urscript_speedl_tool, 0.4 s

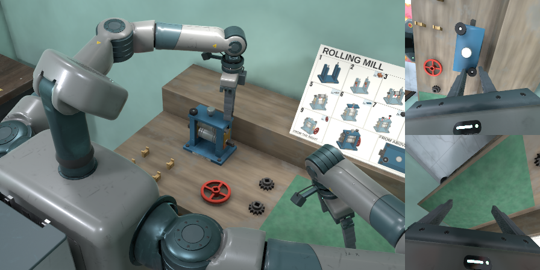R 364 890 708, 33 94 8, -25 0 97, 120. L 97 842 1134, -1 100 -1, 24 1 97, 37. Base. Camera 1008, 1 64 77, 100 -1 0

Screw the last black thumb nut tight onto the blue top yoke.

speedl(in_tool([0.000, 0.000, 0.000, 0.00, 0.00, 0.00]), a=5) # right
rq_move(16) # right
speedl(in_tool([-0.001, 0.003, 0.001, 0.00, 0.00, 0.00]), a=5) # left
rq_move(255) # left
set_base([0.000, 0.000, 0.000])
